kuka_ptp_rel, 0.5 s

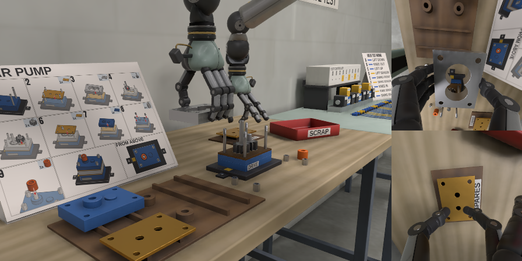R joints 83 19 -124 53 -56 15 -49, 644 -237 70, 0 1 -100, -100 1 0, 24, tips 0 -22 145, 23 103 129, 0 20 147, -23 102 129. L joints 93 34 -114 110 -68 -6 -15, 463 156 167, 0 0 -100, 100 -1 0, 78, tips 0 49 145, 23 -46 147, 0 -46 147, -23 -46 147. Torso joints 927. Base. Camera -32 737 287, 65 -73 -21, -75 -66 -1

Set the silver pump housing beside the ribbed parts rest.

R: PTP_REL {A1 -0.07, A2 -0.06, A3 -0.03, A4 -0.16, A5 0.04, A6 0.07, A7 -0.06}
L: PTP_REL {A1 -4.76, A2 6.79, A3 -5.28, A4 -5.67, A5 7.46, A6 -3.49, A7 -12.86}
L: GRIP(62.8)
